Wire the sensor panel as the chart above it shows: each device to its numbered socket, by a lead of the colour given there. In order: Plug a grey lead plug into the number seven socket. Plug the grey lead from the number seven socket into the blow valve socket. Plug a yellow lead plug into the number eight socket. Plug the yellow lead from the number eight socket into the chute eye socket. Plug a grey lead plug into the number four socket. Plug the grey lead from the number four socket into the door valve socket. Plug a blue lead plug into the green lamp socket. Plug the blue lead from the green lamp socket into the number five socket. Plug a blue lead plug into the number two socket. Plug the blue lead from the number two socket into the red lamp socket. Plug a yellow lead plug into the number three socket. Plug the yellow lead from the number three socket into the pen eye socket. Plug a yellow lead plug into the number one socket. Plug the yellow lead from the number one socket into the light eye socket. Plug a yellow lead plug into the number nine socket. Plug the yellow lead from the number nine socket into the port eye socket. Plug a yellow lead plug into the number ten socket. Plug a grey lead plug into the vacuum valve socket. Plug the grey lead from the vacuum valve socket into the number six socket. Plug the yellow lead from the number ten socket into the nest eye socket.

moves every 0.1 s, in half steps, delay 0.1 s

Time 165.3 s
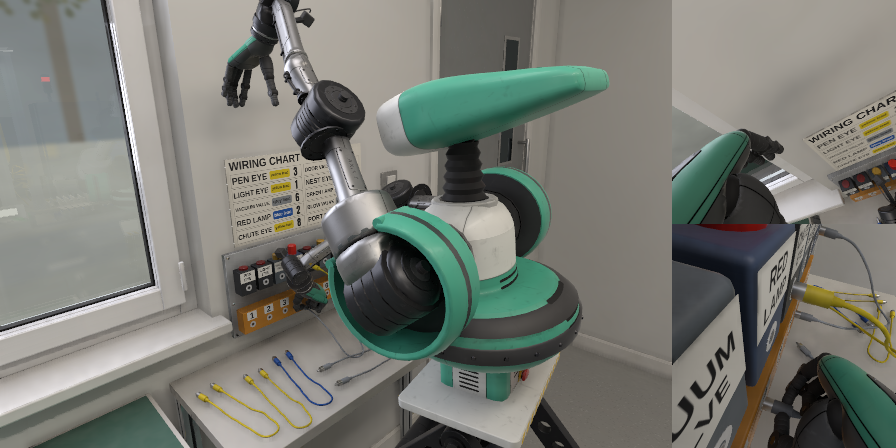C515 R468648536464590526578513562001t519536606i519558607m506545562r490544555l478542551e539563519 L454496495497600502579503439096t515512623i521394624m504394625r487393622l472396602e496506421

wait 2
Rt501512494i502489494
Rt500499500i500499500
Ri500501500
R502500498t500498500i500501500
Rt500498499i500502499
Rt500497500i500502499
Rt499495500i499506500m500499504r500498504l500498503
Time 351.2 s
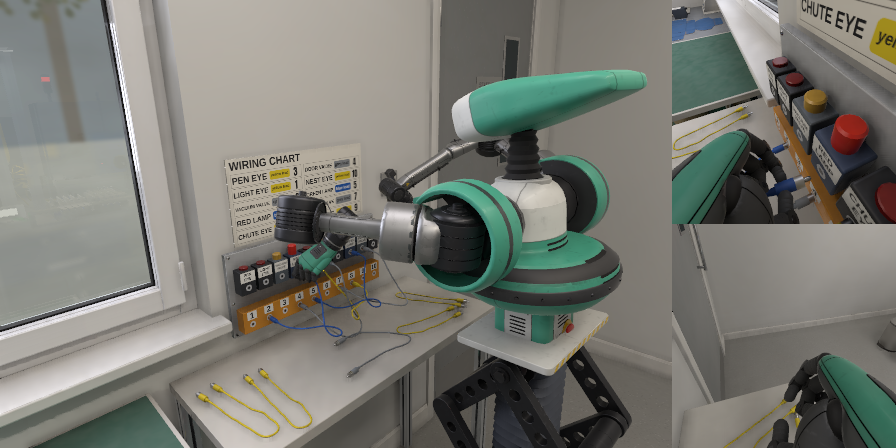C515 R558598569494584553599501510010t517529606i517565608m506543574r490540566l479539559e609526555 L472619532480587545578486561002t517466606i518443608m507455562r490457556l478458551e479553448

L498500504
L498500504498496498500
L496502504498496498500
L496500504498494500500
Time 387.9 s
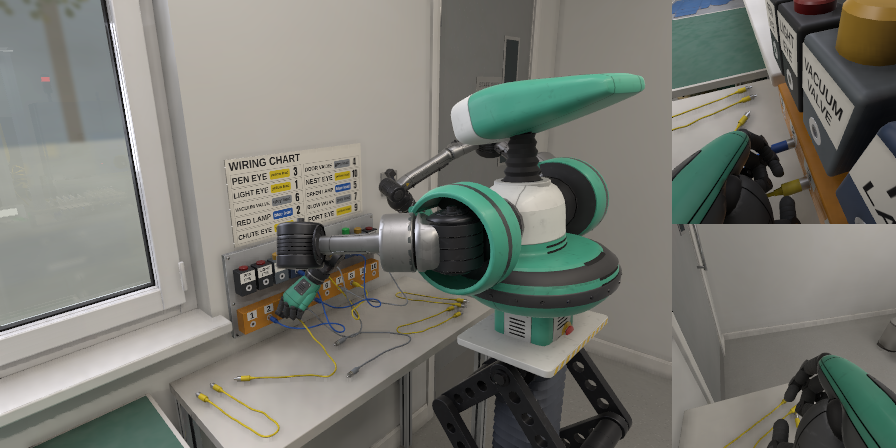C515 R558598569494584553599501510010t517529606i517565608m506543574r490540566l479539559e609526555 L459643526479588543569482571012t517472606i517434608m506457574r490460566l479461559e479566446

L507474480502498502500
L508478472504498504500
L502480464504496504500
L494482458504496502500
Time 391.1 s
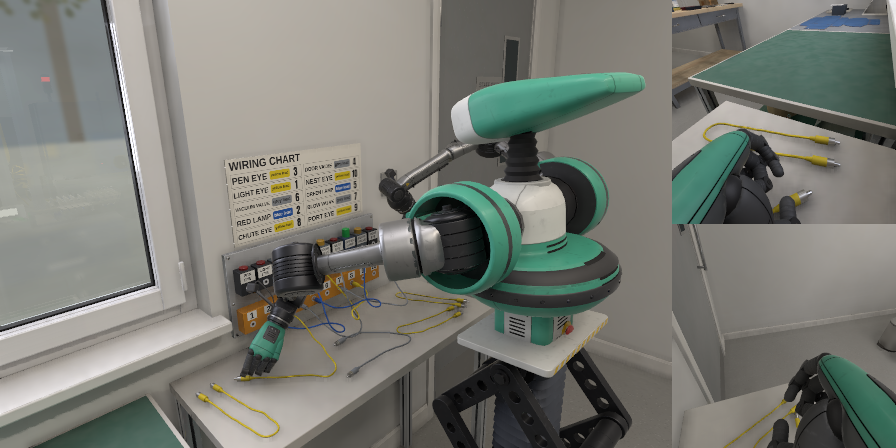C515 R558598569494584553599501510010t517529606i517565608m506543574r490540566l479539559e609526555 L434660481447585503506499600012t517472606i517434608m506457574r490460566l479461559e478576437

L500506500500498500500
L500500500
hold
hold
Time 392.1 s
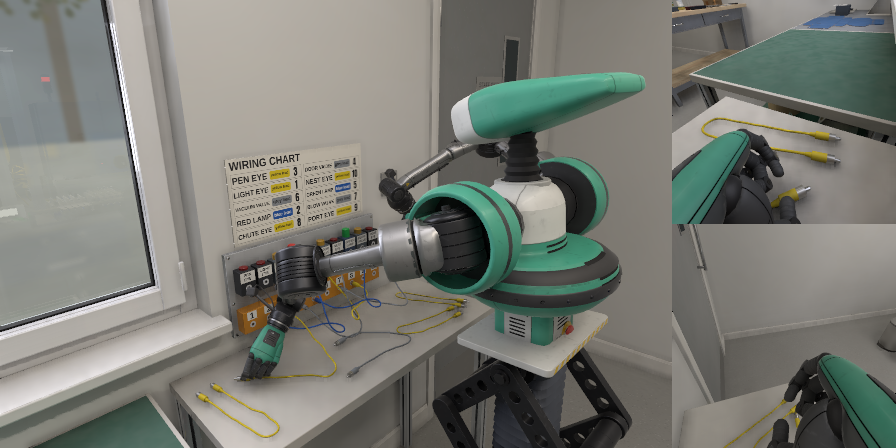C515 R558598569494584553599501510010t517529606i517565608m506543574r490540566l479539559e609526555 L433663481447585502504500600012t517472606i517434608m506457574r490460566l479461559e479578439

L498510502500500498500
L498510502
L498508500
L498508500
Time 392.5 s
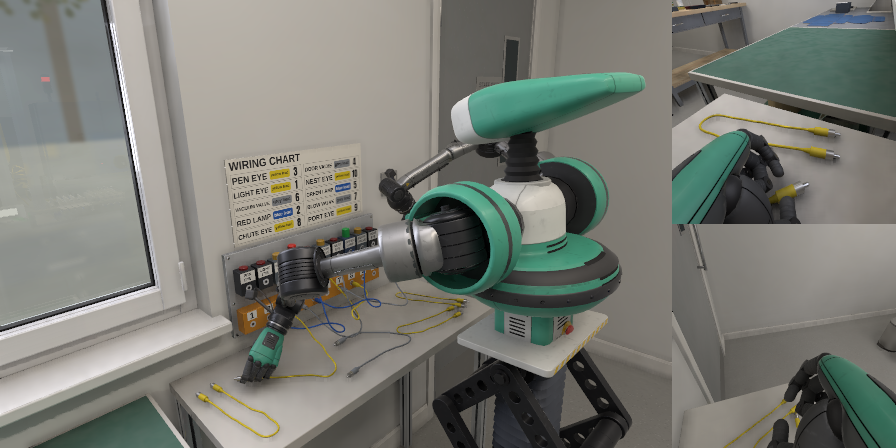C515 R558598569494584553599501510010t517529606i517565608m506543574r490540566l479539559e609526555 L433665481448585502504500600012t517472606i517434608m506457574r490460566l479461559e479579440

L498510500
L498510500
L500510500
L502510500
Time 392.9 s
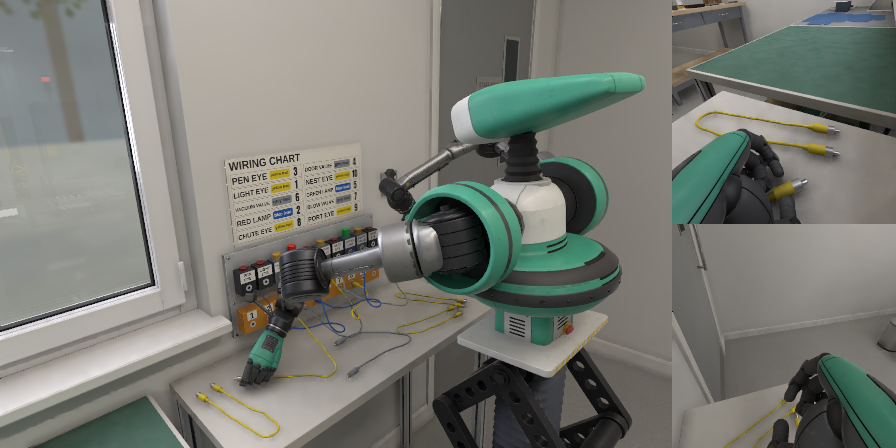C515 R558598569494584553599501510010t517529606i517565608m506543574r490540566l479539559e609526555 L432667481448585502504500600012t517472606i517434608m506457574r490460566l479461559e480580441

L500508500
L500508500
L500506500
L500504500
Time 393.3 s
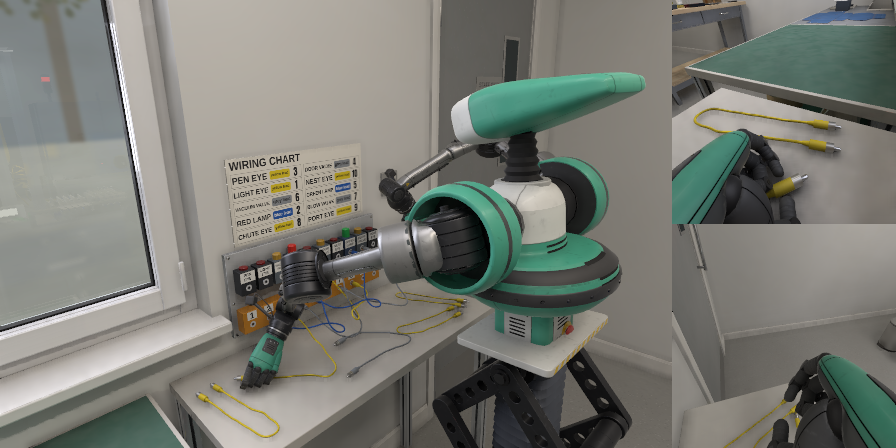C515 R558598569494584553599501510010t517529606i517565608m506543574r490540566l479539559e609526555 L432669481448585502504500600012t517472606i518434608m506457574r490460566l479461559e481581442

L500500500
Lm500499500
hold
hold
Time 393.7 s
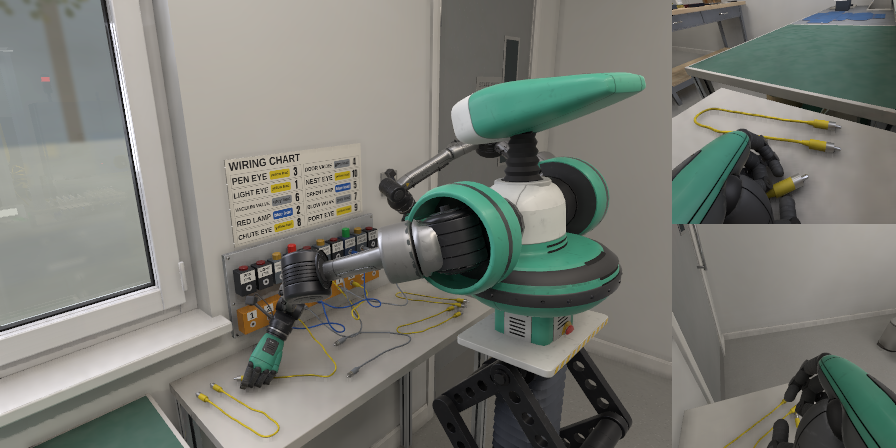C515 R558598569494584553599501510010t517529606i517565608m506543574r490540566l479539559e609526555 L432669481448585502504500600012t517472606i518434608m506456574r490460566l479461559e481581442

Li500499500
Li499499500
Lt500495500i500505500
Li500505500
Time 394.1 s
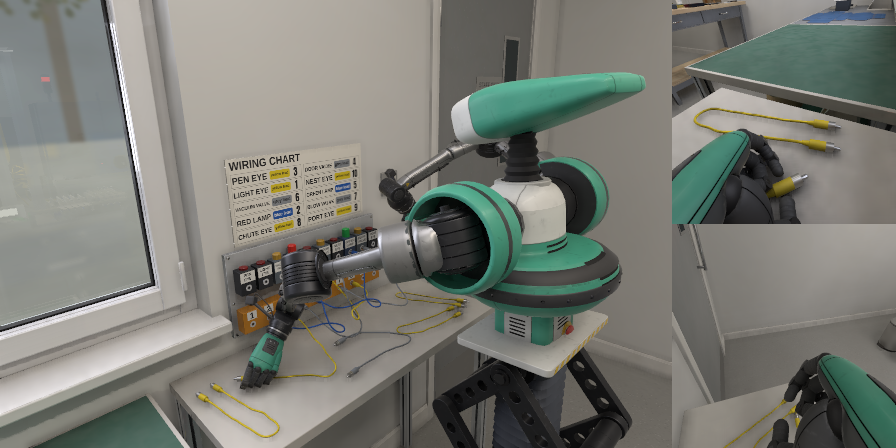C515 R558598569494584553599501510010t517529606i517565608m506543574r490540566l479539559e609526555 L432669481448585502504500600012t517472606i517433608m506456574r490460566l479461559e481581442

hold
Li501505500
Li501505500
Lt500499500
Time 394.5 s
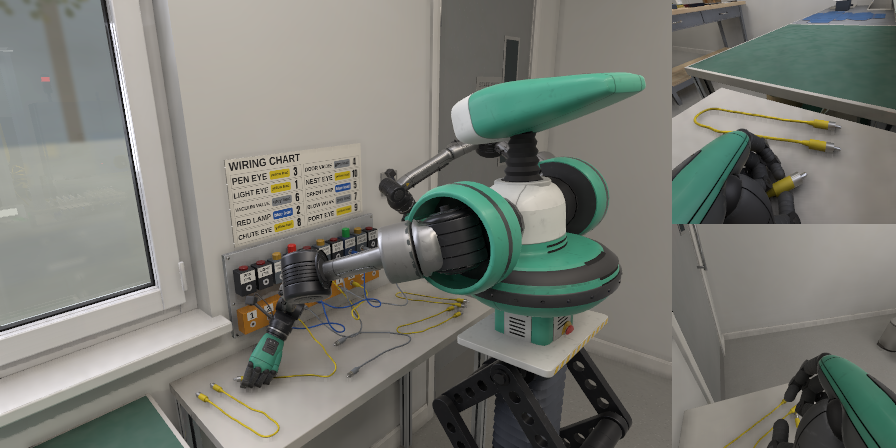C515 R558598569494584553599501510010t517529606i517565608m506543574r490540566l479539559e609526555 L432669481448585502504500600004t518467606i518439608m506456574r490460566l479461559e481581442

Lt500501500i500501500
Lt500497499i500504498m500500499r500500498l500500499
L502498500t501493497i501508496m500500497r500500497l500500497
L502494498t501488494i502512493
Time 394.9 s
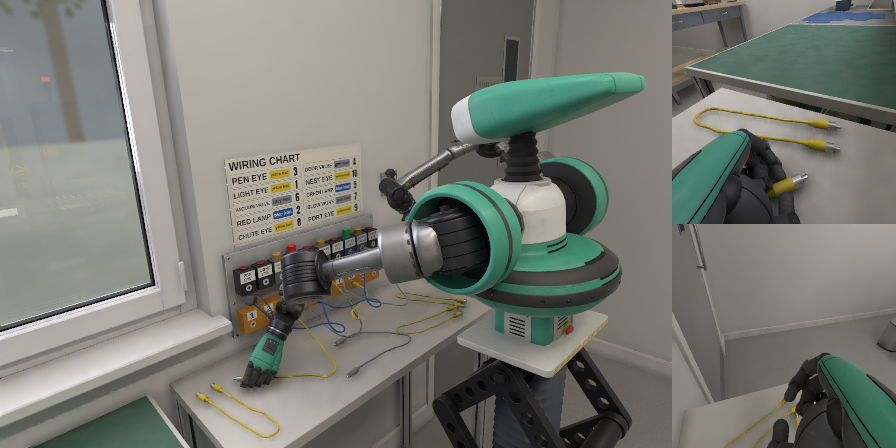C515 R558598569494584553599501510010t517529606i517565608m506543574r490540566l479539559e609526555 L432669481448585502504500600003t517467606i518442608m506456573r490460565l479461559e481581442

L502488498t501487493i502512493m500500497r500500497
L502482498t501492496i502508496m500500497r500500497l501500498
L502478498t501495498i501506497m500500497l501499498
L504474496500502500500m500500497r500500497l501499498
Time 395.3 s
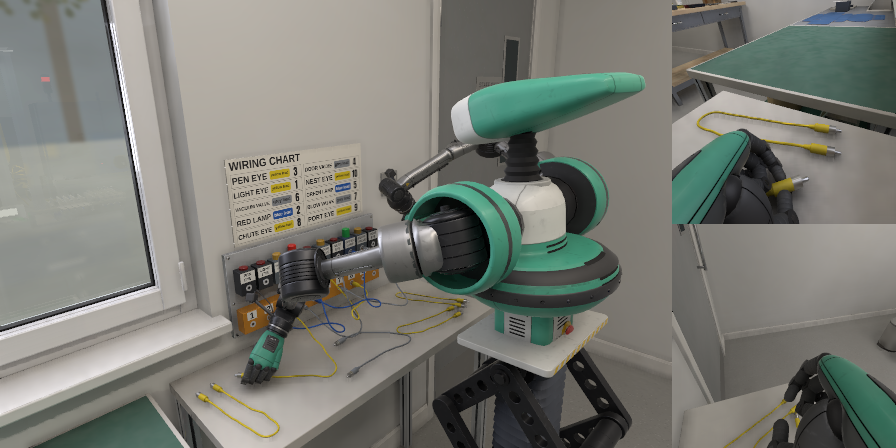C515 R558598569494584553599501510010t517529606i517565608m506543574r490540566l479539559e609526555 L433666481448585503504500600001t517466605i519443607m506456569r490460561l479461556e480580441

L504470498500508500500i501506497m500500497l500500498
L506464498502514500500m500500497r500499497l500500498
L510460499502520500500
L512458501502522500500t501494498i501507497m500500497r500499498l500499498
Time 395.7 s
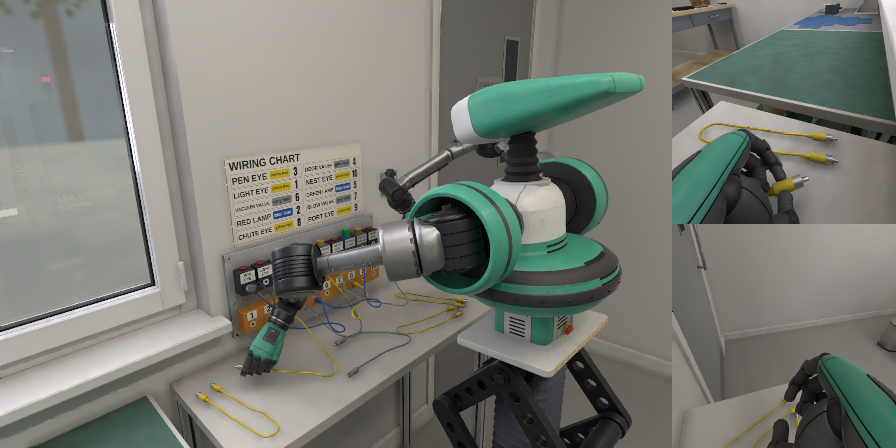C515 R558598569494584553599501510010t517529606i517565608m506543574r490540566l479539559e609526555 L434659481448585507512499599002t517466606i519442608m506456566r490459558l479460553e477576436

L512460503504522500500i501506497r500499498
L512460505504522500500m500499498
L512460507502522498500t501494497r499499499l500499499
L512462509502520498500
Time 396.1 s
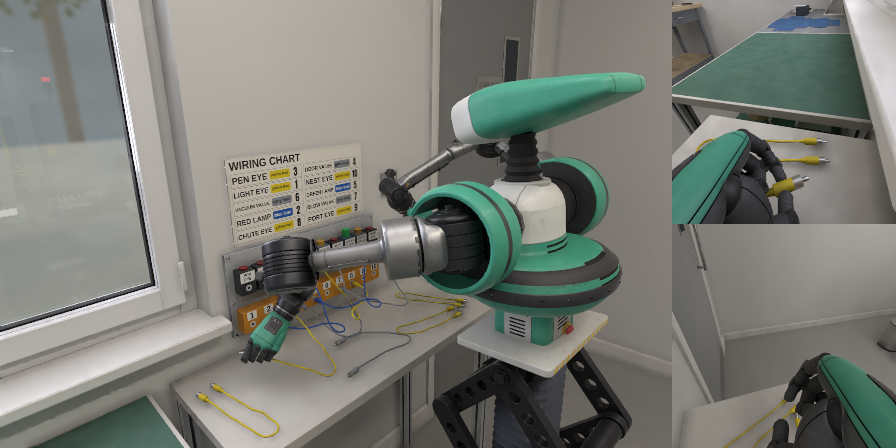C515 R558598569494584553599501510010t517529606i517565608m506543574r490540566l479539559e609526555 L436650482451585518529496596002t517466606i518442608m506455563r490458556l479459552e475570427

L512462509502520500500
L512460509504520500500
L511460511504518498500
L511460513504516498500
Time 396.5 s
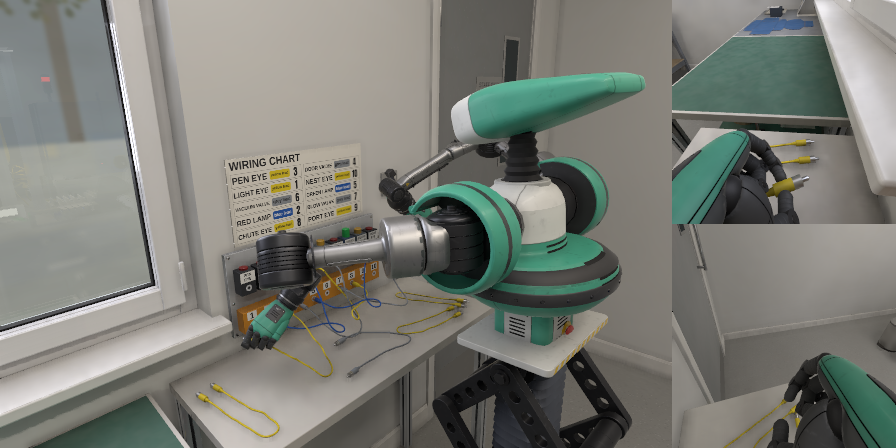C515 R558598569494584553599501510010t517529606i517565608m506543574r490540566l479539559e609526555 L439642484455585527542494590002t517466606i519442608m506455563r490458556l478458551e474565421

L511460515502516498500
L513460517502518496500
L511462517504518496500
L509464519504516498500
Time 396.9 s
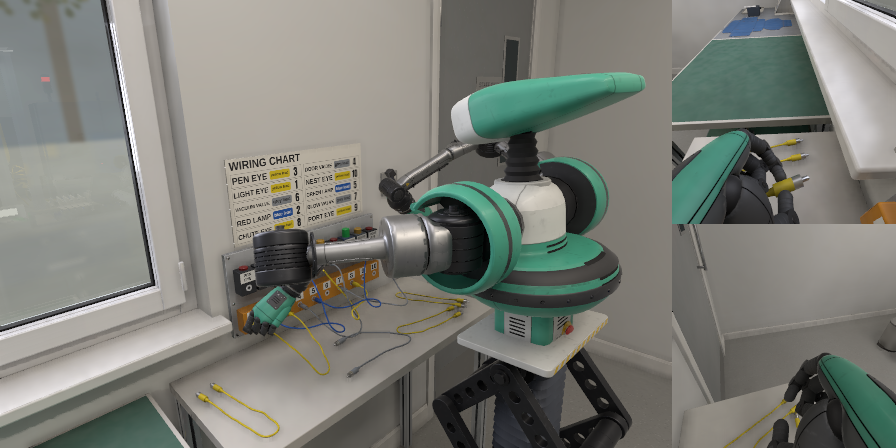C515 R558598569494584553599501510010t517529606i517565608m506543574r490540566l479539559e609526555 L442634488460585534554491584002t517466606i519442608m506455563r490458556l478458551e474562416

L509466519504516498500
L511468521504518498500
L511470521502518498500
L509472521502518498500
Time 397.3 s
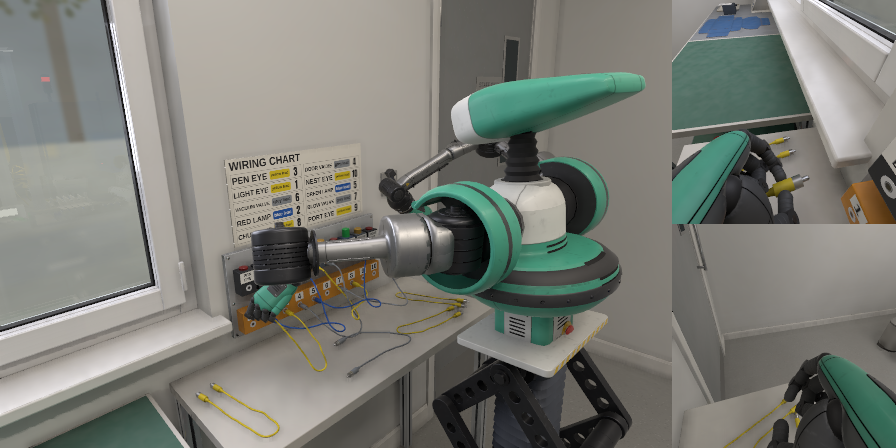C515 R558598569494584553599501510010t517529606i517565608m506543574r490540566l479539559e609526555 L444627492467585541564488576002t517466606i519442608m506455563r490458556l478458551e474559413

L505472522500518496500
L498472528496516494500
L492474532494514494500
L490480531496514494500e499484518
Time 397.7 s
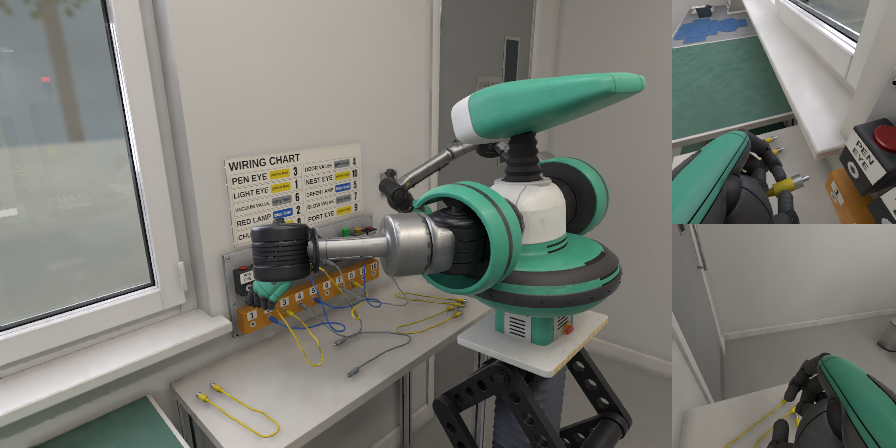C515 R558598569494584553599501510010t517529606i517565608m506543574r490540566l479539559e609526555 L445621498475586544572486568002t517466606i519442608m506455563r490458556l478458551e474557412

L489488525496512496500
L487496519
L487504513
L489504511
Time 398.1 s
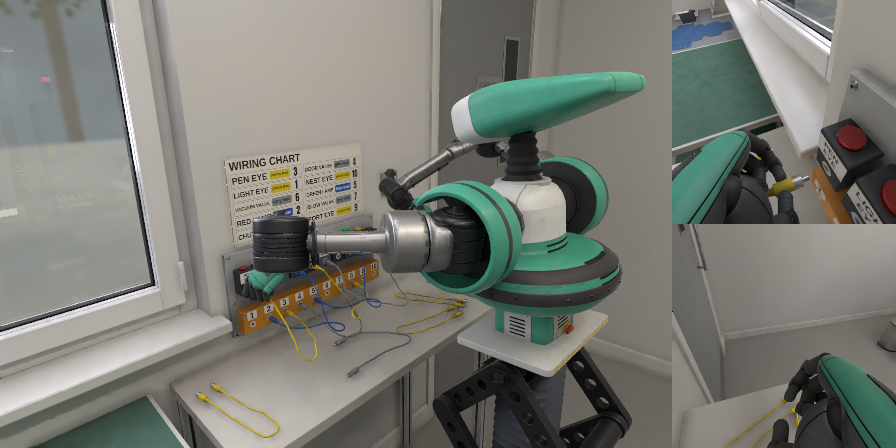C515 R558598569494584553599501510010t517529606i517565608m506543574r490540566l479539559e609526555 L442619503480588544576486563002t517466606i519442608m506455563r490458556l478458551e474555416

L494504508
hold
hold
L500498500
hold
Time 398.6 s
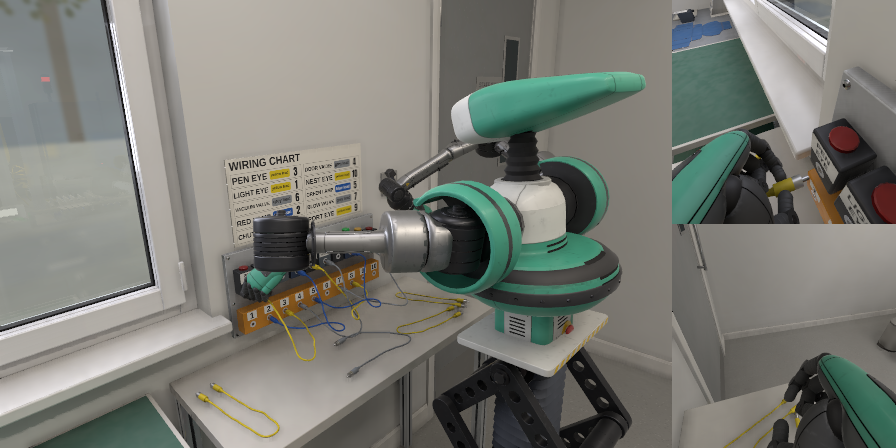C515 R558598569494584553599501510010t517529606i517565608m506543574r490540566l479539559e609526555 L441620505480588544576486563002t517466606i519442608m506455563r490458556l478458551e474555418

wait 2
L498498502
hold
L498496502498500498500
L498496502498498498500
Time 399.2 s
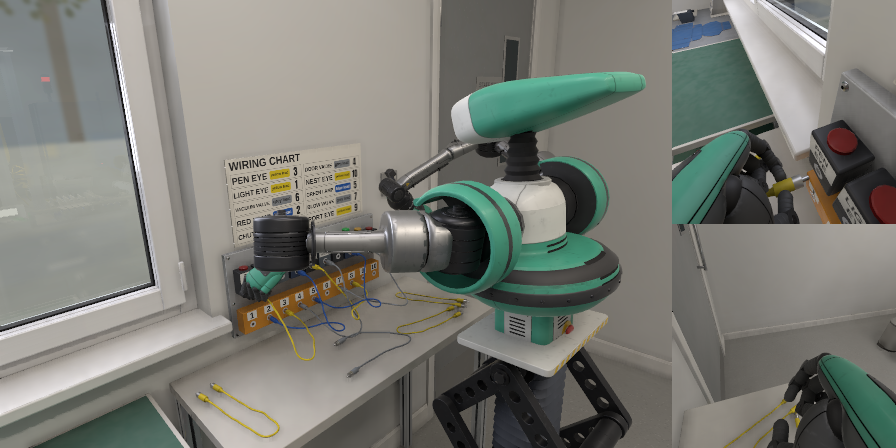C515 R558598569494584553599501510010t517529606i517565608m506543574r490540566l479539559e609526555 L441620505480588544576486563002t517466606i519442608m506455563r490458556l478458551e474555418

L496498504498498498500
L496500504498498498500
L496498504498498498500
L498498504
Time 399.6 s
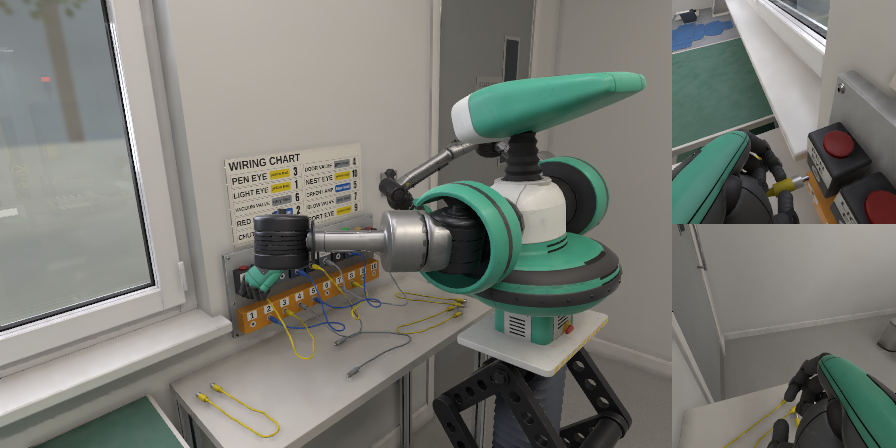C515 R558598569494584553599501510010t517529606i517565608m506543574r490540566l479539559e609526555 L440620506481589542575486565002t517466606i519442608m506455563r490458556l478458551e474555420

L496498504498498500500
L496498504
L496500504
L496500504
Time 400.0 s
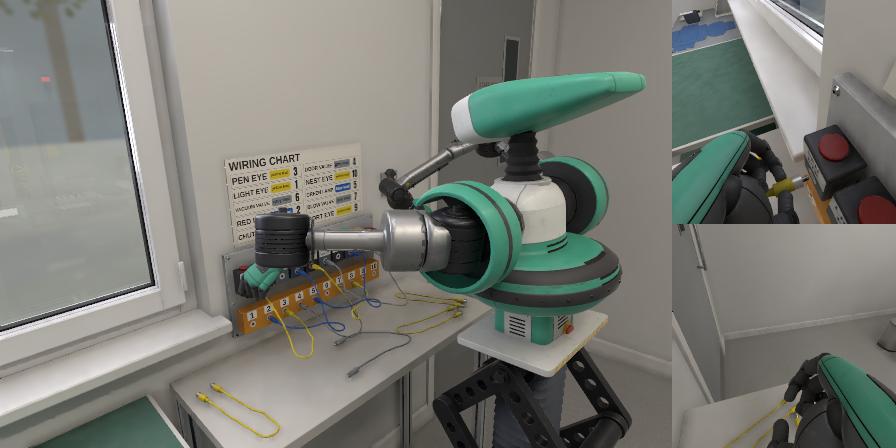C515 R558598569494584553599501510010t517529606i517565608m506543574r490540566l479539559e609526555 L439619506481589541574486566002t517466606i519442608m506455563r490458556l478458551e474555421

L496498504
L496498504
L498498504
L498500504
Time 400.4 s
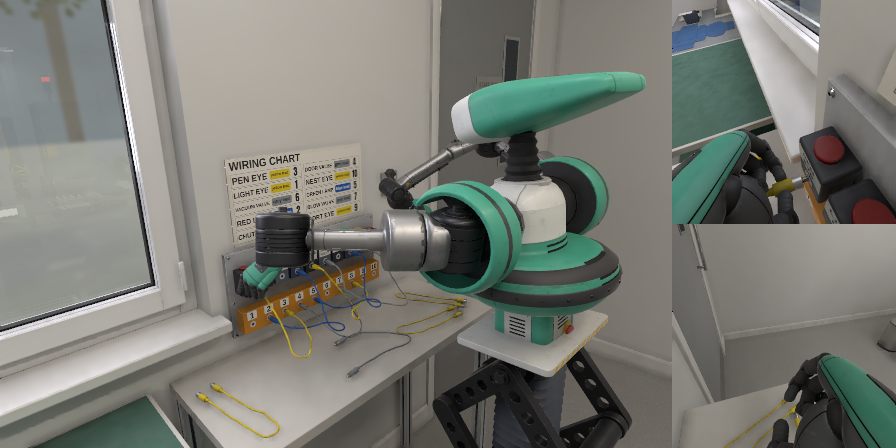C515 R558598569494584553599501510010t517529606i517565608m506543574r490540566l479539559e609526555 L438619507481589541574486566002t517466606i519442608m506455563r490458556l478458551e474555422

L498500504t501493497i501508496r500499499
L498500504t502491496i502509495
L500500500t502490495i502510494
hold
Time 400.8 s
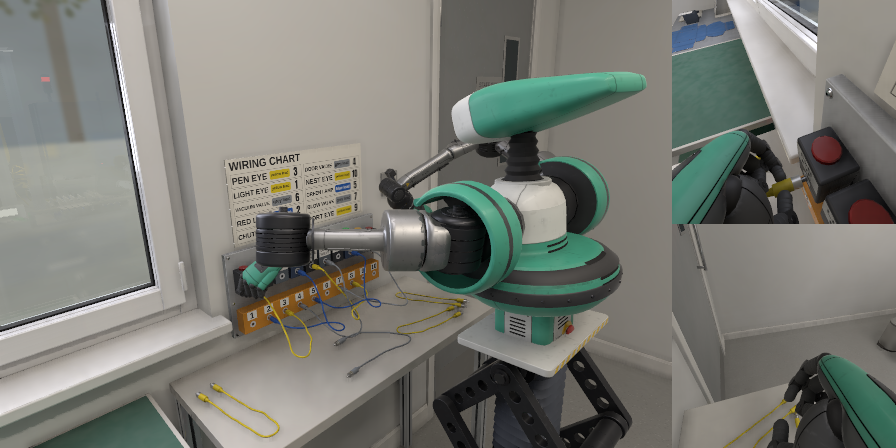C515 R558598569494584553599501510010t517529606i517565608m506543574r490540566l479539559e609526555 L438619508480589541574486566002t517466606i519443608m506455563r490457556l478458551e474555423

hold
Li502510495
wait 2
Lt502492496i502509495
L498498502t502491496i502510495
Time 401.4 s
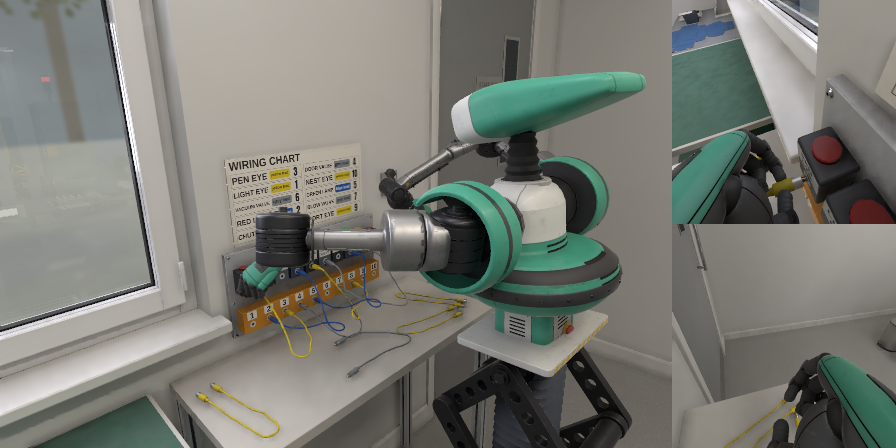C515 R558598569494584553599501510010t517529606i517565608m506543574r490540566l479539559e609526555 L438619508480589541574486566002t517466606i519443608m506455563r490457556l478458551e474555423

hold
L498498504t502488494i502512493
L496498506t502486492i502514491
Lt502484491i502516489
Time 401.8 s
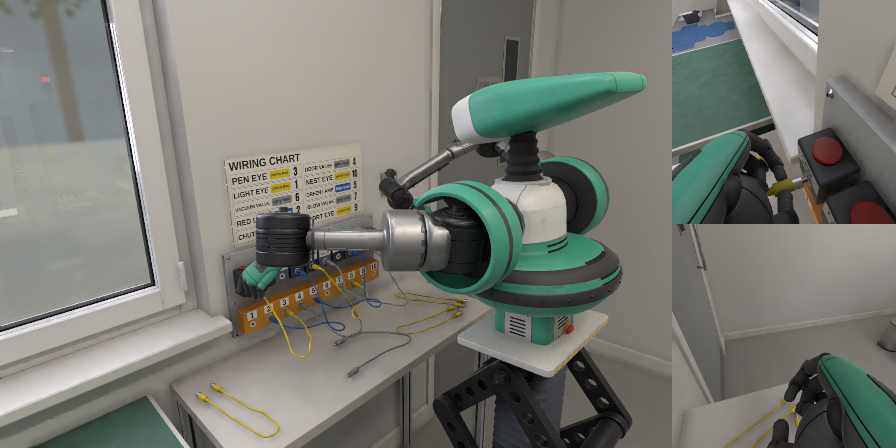C515 R558598569494584553599501510010t517529606i517565608m506543574r490540566l479539559e609526555 L438619507480589541574486566002t517465606i520442608m506455563r490457556l478458551e474555423

L496498508t503482490i502518488
Lt504480488i503520486
L496498508t505479487i504521485
L496498508
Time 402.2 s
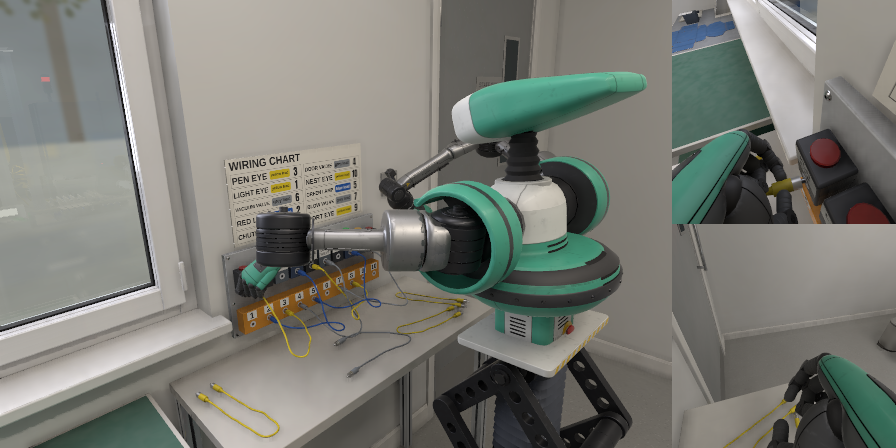C515 R558598569494584553599501510010t517529606i517565608m506543574r490540566l479539559e609526555 L437619508480589541574486566001t516465605i519443608m506455563r490457556l478458551e474555423

L495498510t505479487
L493500510
L493500510
L493500510
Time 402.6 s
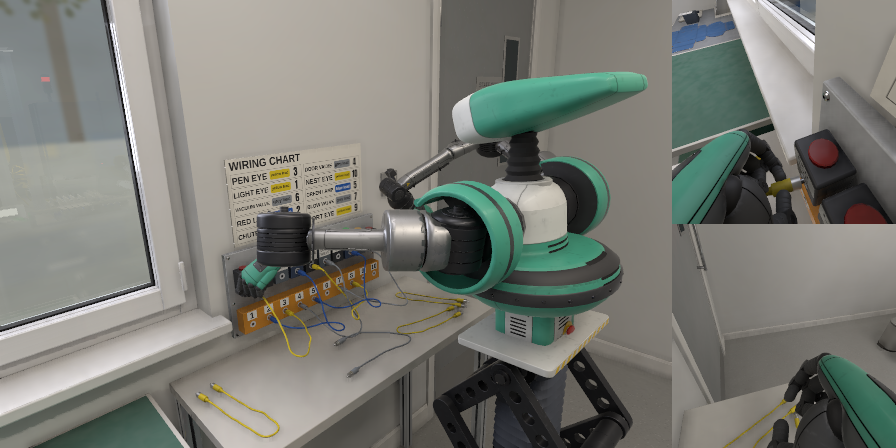C515 R559598569494584553599501510010t517529606i517565608m506543574r490540566l479539559e609526555 L437619508480589541574486566001t516465605i518443608m506455563r490457556l478458551e474555424

L491500512
hold
L491500512
L491500512
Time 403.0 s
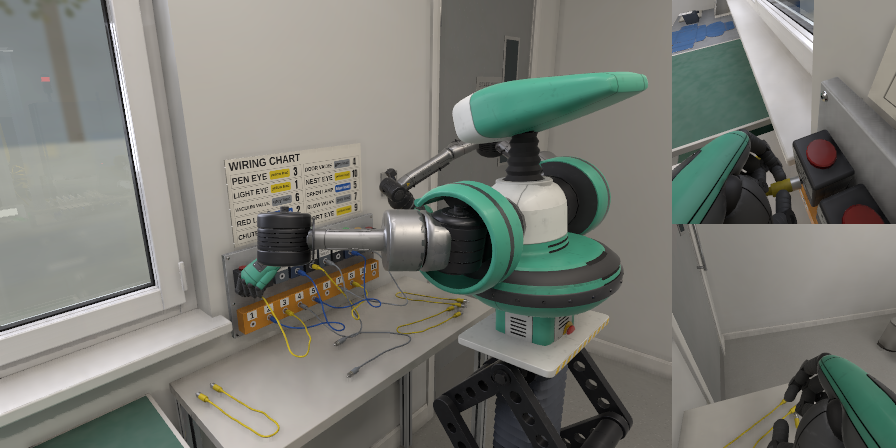C515 R559598569494584553599501510010t517529606i517565608m506543574r490540566l479539559e609526555 L437619509480589541574486566001t516465605i518443608m506455563r490457556l478458551e474555424

hold
L493498510
hold
L491498510
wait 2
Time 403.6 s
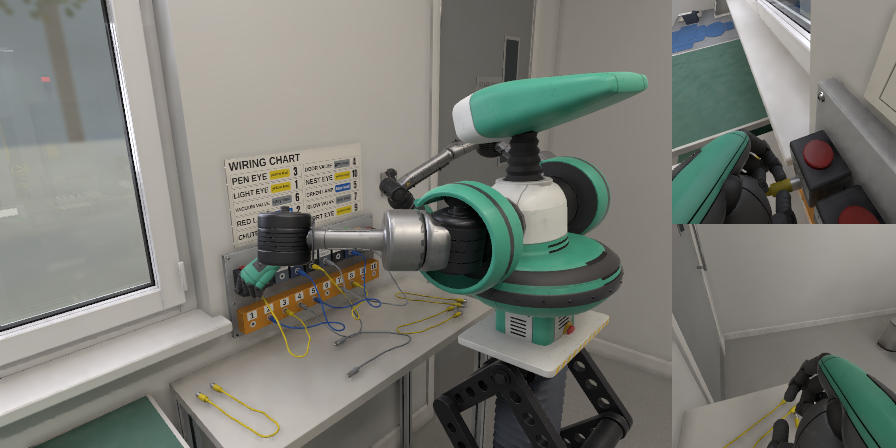C515 R559598569494584553599501510010t517529606i517565608m506543574r490540566l479539559e609526555 L436619509480589540574486566001t516465605i518443608m506455563r490457556l478458551e474555425

hold
L494498508
L496498508
L496498506
L498498506
L498498504
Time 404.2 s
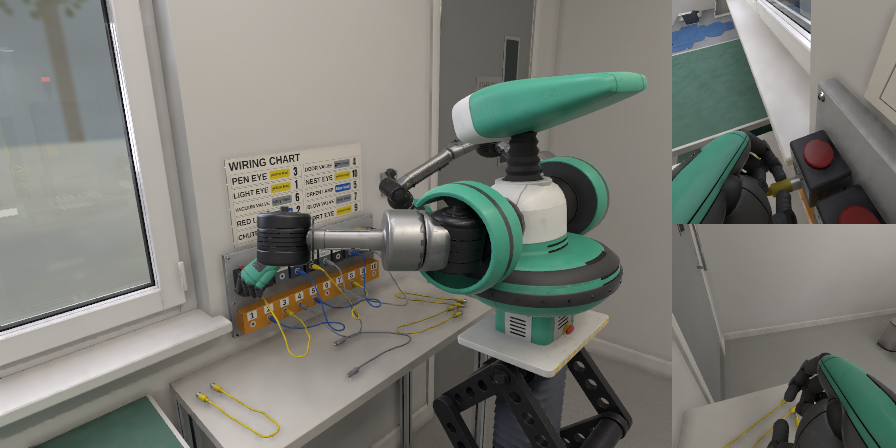C515 R558598569494584553599501510010t517529606i517565608m506543574r490540566l479539559e609526555 L437619509480589541574486566001t516465605i518443608m506455563r490457556l478458551e474555424

hold
L500498502
hold
L500498502
L502498500
hold
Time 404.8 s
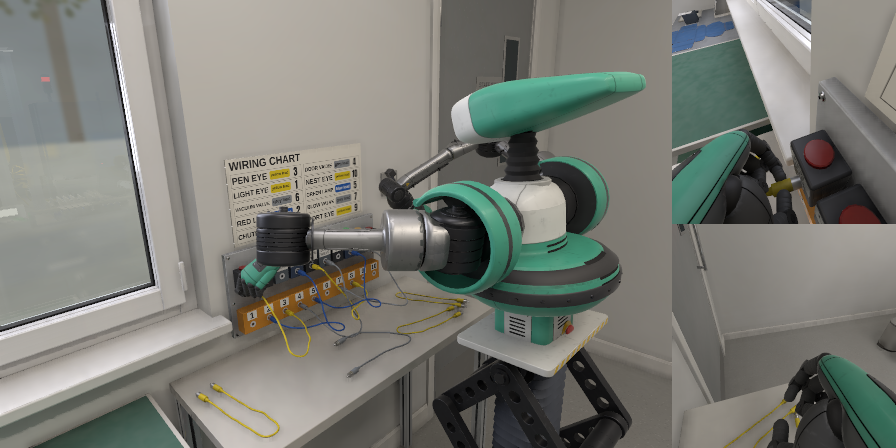C515 R558598569494584553599501510010t517529606i517565608m506543574r490540566l479539559e609526555 L437619509480589541574486566001t516465606i518443608m506455563r490457556l478458551e474555424

L504498498
hold
L504498496
L504498494t504481489i504519487
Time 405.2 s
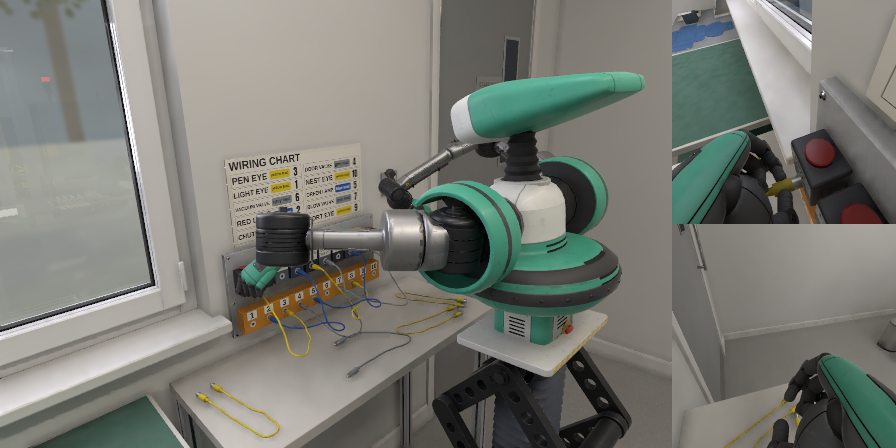C515 R558598569494584553599501510010t517529606i517565608m506543574r490540566l479539559e609526555 L437619509481589541574486566001t517465606i518443608m506455563r490457556l478458551e474555424

Lt504480488i504519486
Lt504479487i505520485
L504498496
hold
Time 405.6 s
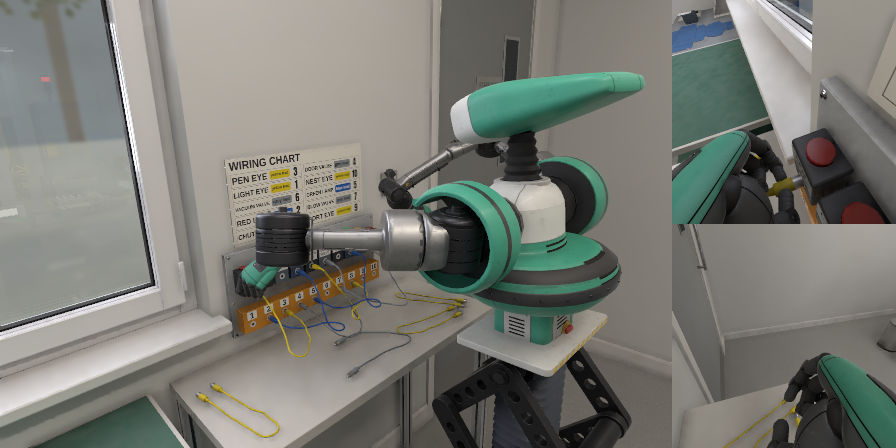C515 R558598569494584553599501510010t517529606i517565608m506543574r490540566l479539559e609526555 L437619509481589541574486566001t519465606i519443608m506455563r490457556l478458551e474555423

hold
L502498498
hold
hold
hold
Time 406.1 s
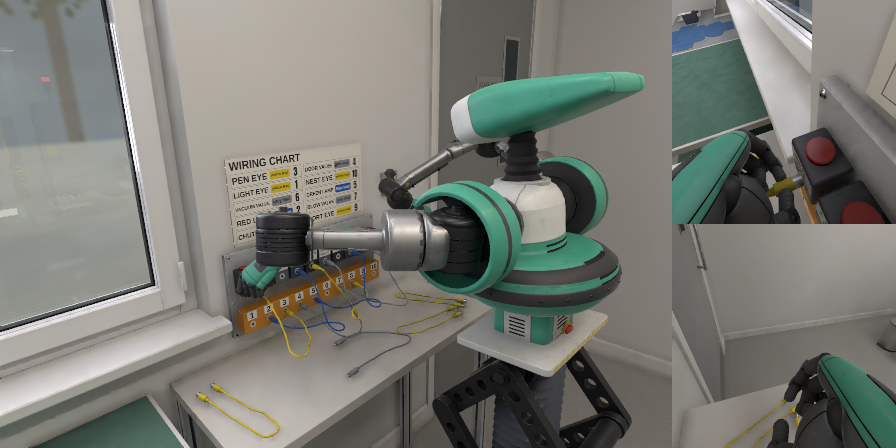C515 R558598569494584553599501510010t517529606i517565608m506543574r490540566l479539559e609526555 L437619509481589541574486566001t519465606i518443608m506455563r490457556l478458551e474555424

L502498500
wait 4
L500498498t501489494i502511493
Lt500501500i500501500
Li500499500
Lt500502500i500498500
Lt500502500i500498499
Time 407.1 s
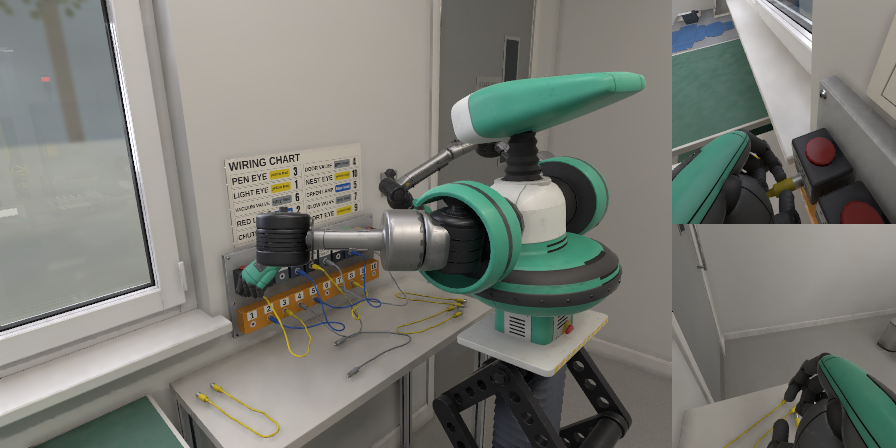C515 R558598569494584553599501510010t517529606i517565608m506543574r490540566l479539559e609526555 L437619509481589541574486566003t519467606i518441609m506455563r490457556l478458551e474555424

Lt500503500i500498499
Lt499506501i499494499m500501504r500501504l500501503
Lt499504500i499495500m500501506r500501503
Lt499501500m500500506r500502507l501502506
Lm500500506r500501504
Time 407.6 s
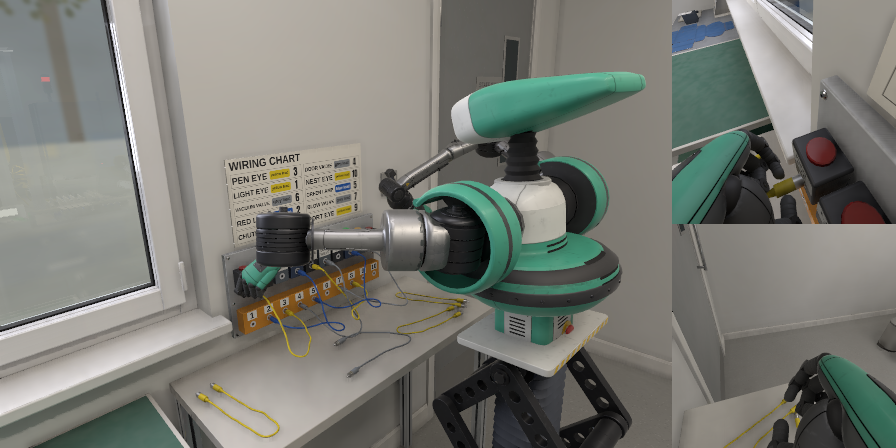C515 R558598569494584553599501510010t517529606i517565608m506543574r490540566l479539559e609526555 L437619509481589541574486566011t518472607i518436608m506456566r490458558l478459553e474555424

Lm500500505l500500503
Lm500501504r500500502l500500502
Lm500500502r500501503l500500502
Lm500500502r500500502
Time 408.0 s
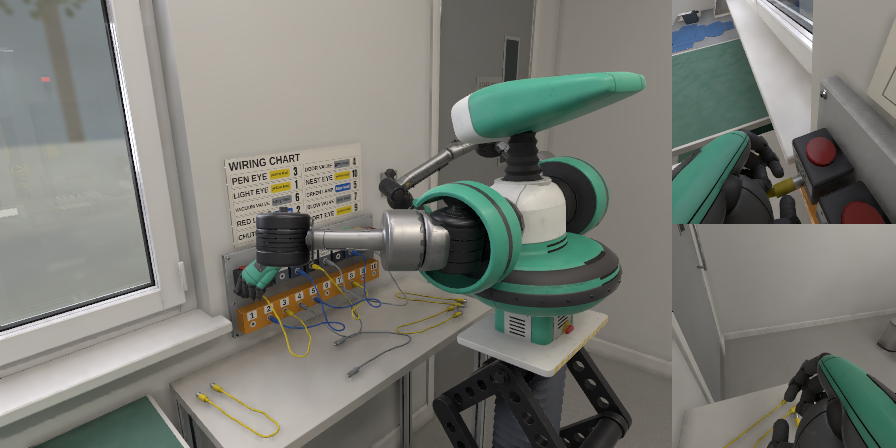C515 R558598569494584553599501510010t517529606i517565608m506543574r490540566l479539559e609526555 L437619509481589541574486566011t518471606i517435608m506456573r490459563l478460557e474555424

Lm500500501r500500502
L502496498
L504488494
L506480492
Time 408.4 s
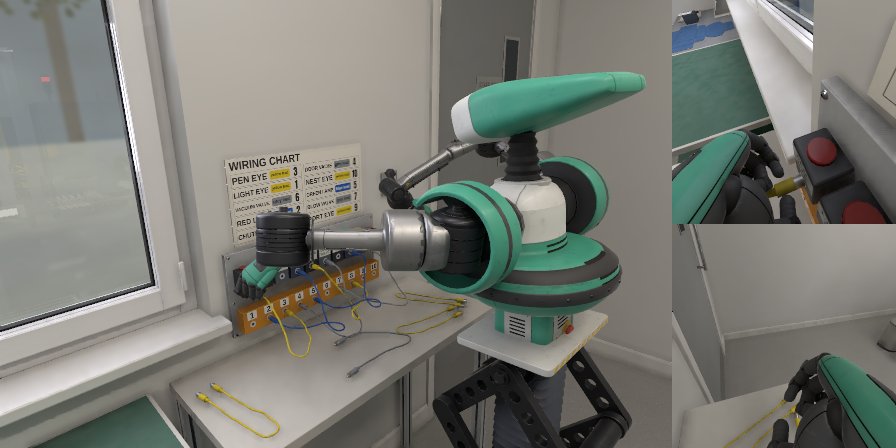C515 R558598569494584553599501510010t517529606i517565608m506543574r490540566l479539559e609526555 L438619508481589541574486566010t518471606i517435608m506457574r490460566l479460559e474555423

L509474490
L509474490
L509476488
L507482486500498500500
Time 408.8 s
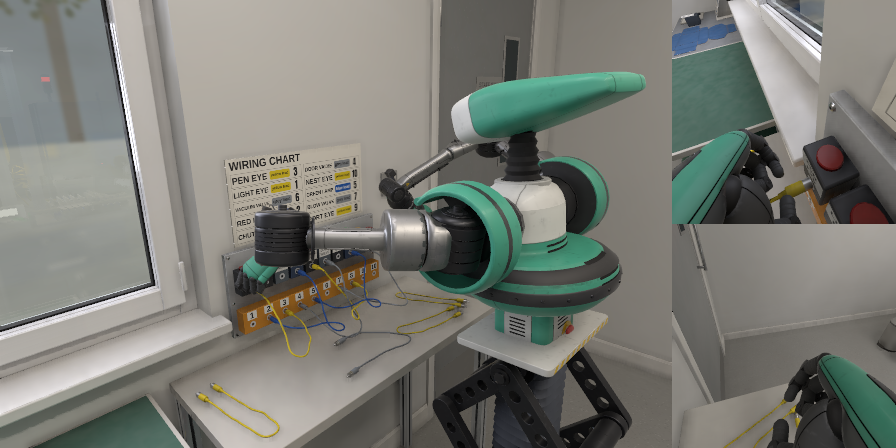C515 R558598569494584553599501510010t517529606i517565608m506543574r490540566l479539559e609526555 L439614506480589541574486566010t518471606i517435608m506457574r490460566l479460559e474554421

L503492480502496502500
L496500470504496504500
L484506461504496506500
L477508455502494506500
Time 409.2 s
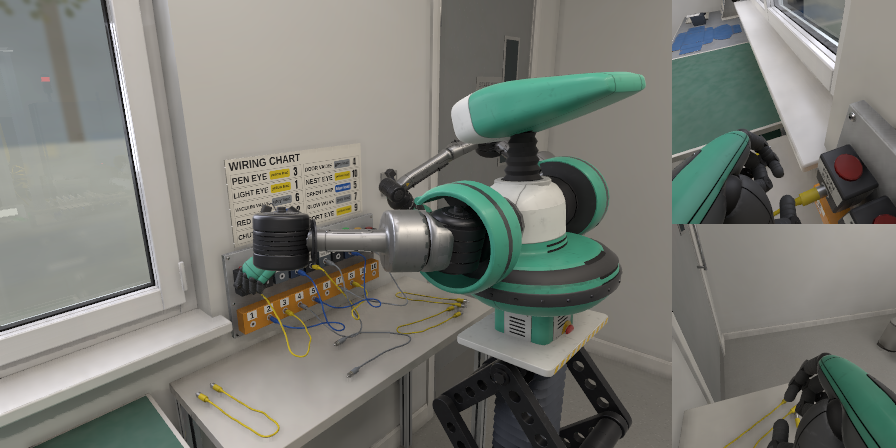C515 R558598569494584553599501510010t517529606i517565608m506543574r490540566l479539559e609526555 L439612501477588542573487567010t518471606i517435608m506457574r490460566l479460559e474554416

L471508450502494504500
L467508448504494504500
L467510450504496506500
L471510452502496506500
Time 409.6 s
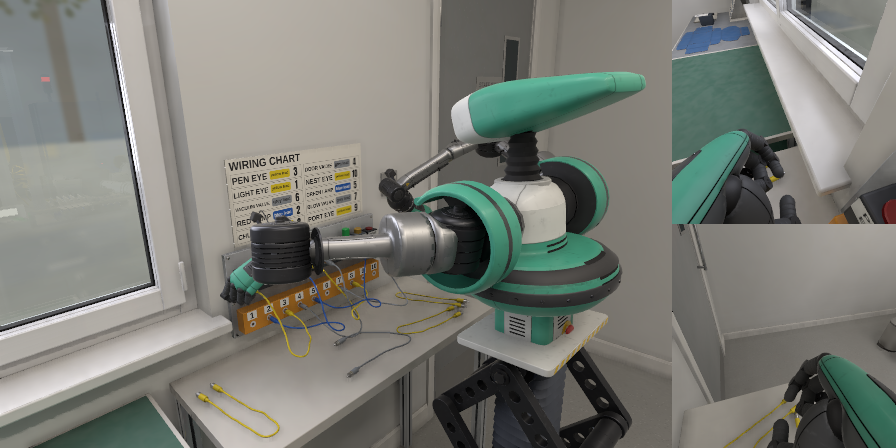C515 R558598569494584553599501510010t517529606i517565608m506543574r490540566l479539559e609526555 L432614491472586543570488570010t518471606i517435608m506457574r490460566l479460559e475555407

L474510458502494504500
L478512465502494504500
L482516469500496504500
L482522471498498504500
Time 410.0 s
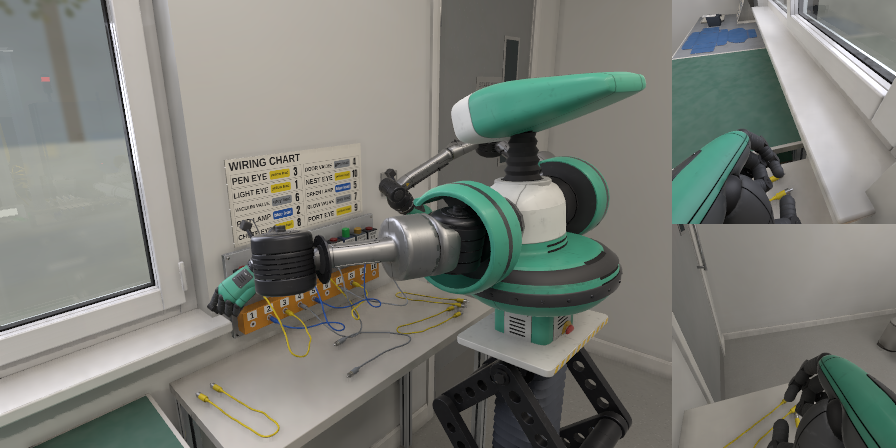C515 R558598569494584553599501510010t517529606i517565608m506543574r490540566l479539559e609526555 L427617482468585542568490572010t518471606i517435608m506457574r490460566l479460559e477557400

L482530471498498502500
L482538471498498502500
L483542473496498502500
L485544477496498502500
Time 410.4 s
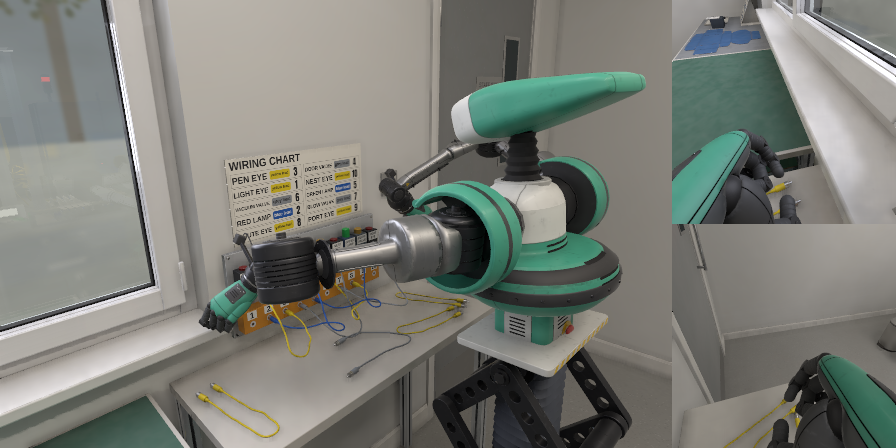C515 R558598569494584553599501510010t517529606i517565608m506543574r490540566l479539559e609526555 L422624476466585540567492573010t518471606i517435608m506457574r490460566l479460559e478559396

L489548479498496502500
L491550483498496504500e498504508
L495550486e495504514
L495548490498498502500
